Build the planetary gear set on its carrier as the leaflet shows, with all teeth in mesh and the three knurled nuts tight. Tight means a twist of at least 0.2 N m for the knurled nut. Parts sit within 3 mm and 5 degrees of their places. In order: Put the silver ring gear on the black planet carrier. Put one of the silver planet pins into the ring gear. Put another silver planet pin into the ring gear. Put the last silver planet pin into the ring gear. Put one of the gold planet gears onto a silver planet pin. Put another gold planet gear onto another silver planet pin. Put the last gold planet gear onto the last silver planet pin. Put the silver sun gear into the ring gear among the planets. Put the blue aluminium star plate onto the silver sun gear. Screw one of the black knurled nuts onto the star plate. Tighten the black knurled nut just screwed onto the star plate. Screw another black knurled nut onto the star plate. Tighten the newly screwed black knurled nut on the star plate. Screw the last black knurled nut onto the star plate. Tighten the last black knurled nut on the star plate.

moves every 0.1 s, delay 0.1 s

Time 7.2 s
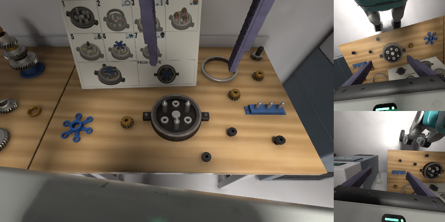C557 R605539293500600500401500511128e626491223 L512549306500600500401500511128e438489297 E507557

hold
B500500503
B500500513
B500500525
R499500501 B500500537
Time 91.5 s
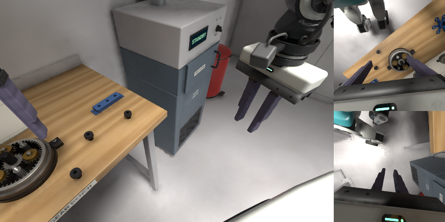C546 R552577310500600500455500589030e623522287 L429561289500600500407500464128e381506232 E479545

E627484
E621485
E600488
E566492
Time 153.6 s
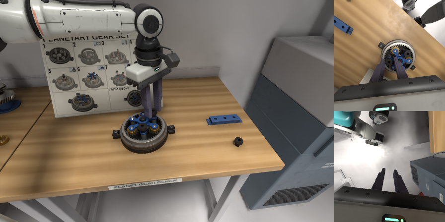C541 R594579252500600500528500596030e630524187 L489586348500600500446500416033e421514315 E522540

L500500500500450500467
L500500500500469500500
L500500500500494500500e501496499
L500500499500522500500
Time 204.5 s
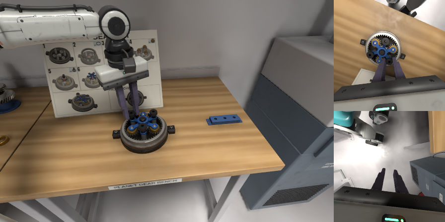C541 R595579252500600500528500596030e630524186 L471587346500600500413500450025e405517310 E522540

L500500499500552500500
L500500499500552500500
L500500499500553501500e501502501
L500500499500553501500
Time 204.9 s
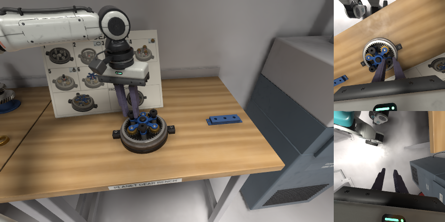C541 R595579252500600500528500596030e630524186 L471587346500600500404500528024e405520310 E522540

L500500499500553500500
L500500499500553500500e499502500
L500500499500552501500
L500500499500552501500
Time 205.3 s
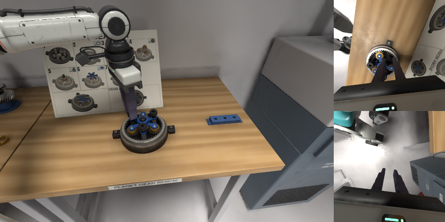C541 R595579252500600500528500596030e630524186 L471587346500600500454500589024e405521310 E522540

L500500499500553500500
L500500499500553500500e500501500
L500500499500553500500
L500500499500553500500
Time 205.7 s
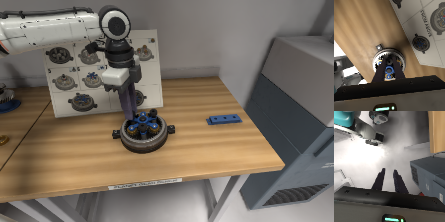C541 R595578252500600500528500596030e630524186 L471587346500600500532500595024e405522311 E522540

L500500499500552501500e500503501
L500500499500552501500
L500500499500553500500e500500500
L500500499500553500500
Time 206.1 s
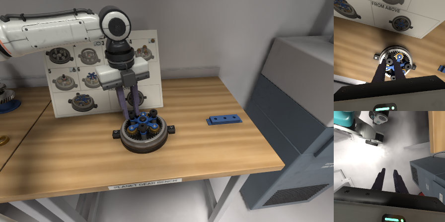C541 R595579252500600500528500596030e630524186 L471587346500600501590500543024e405523311 E522540

L500500499500553500500
L500500499500549500500
L500500499500530500500
L500500499499511500500
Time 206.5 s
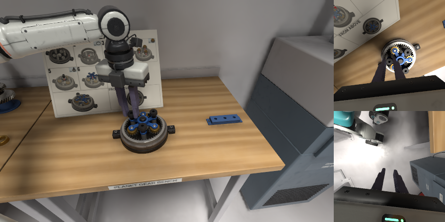C541 R595579252500600500528500596030e630524186 L471587346500600501596500472025e404525311 E522540

hold
hold
L500500500500514500500e501497500
L500500500500525500500
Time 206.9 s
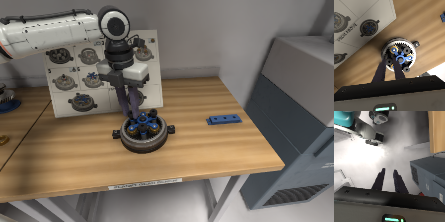C541 R595579252500600500528500596030e630524186 L471587346500600500594500465024e404525311 E522540

L500500500500518500500
L500500500500507500500
hold
hold
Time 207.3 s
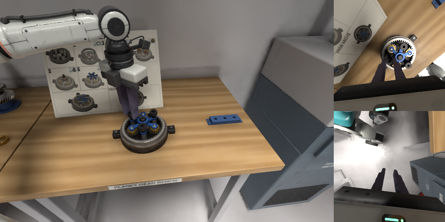C541 R595579252500600500528500596030e630524186 L471587346500600500585500447024e404525311 E522540

L500500500500501500510
L500500500500501500509
hold
hold
hold
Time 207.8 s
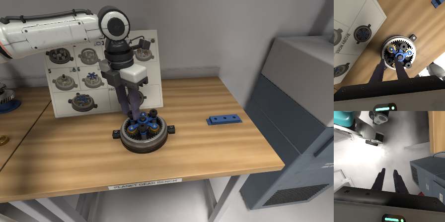C541 R595579252500600500528500596030e630524186 L471587346500600500584500446033e404525311 E522540

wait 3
L499487499
L496474496
L487465488
L478463480500500500527
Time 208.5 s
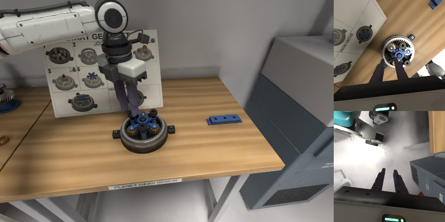C541 R595579252500600500528500596030e630524186 L470582345500600500584500446033e404523310 E522540

L473464476
L472468475e478493481
L475475478
L481482483
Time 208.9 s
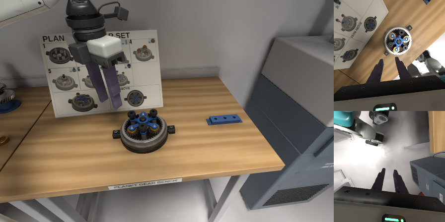C541 R595579252500600500528500596030e630524186 L460566335501600501584500446055e395520303 E522540

L490491491499500501500
hold
hold
hold
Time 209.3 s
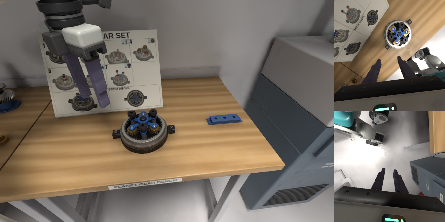C541 R595578252500600500528500596030e630524186 L455561331500600501584500446060e391520300 E522540

hold
hold
hold
hold
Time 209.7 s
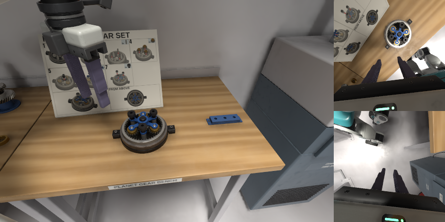C541 R595578252500600500528500596030e630524186 L455561331500600500584500446060e391520300 E522540

hold
hold
hold
hold
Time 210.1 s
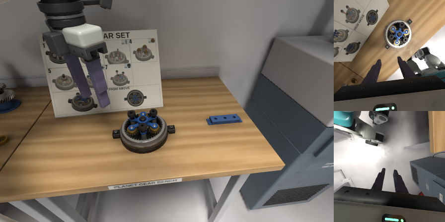C541 R595578252500600500528500596030e630524187 L455561331500600500584500446060e391520300 E522540

done
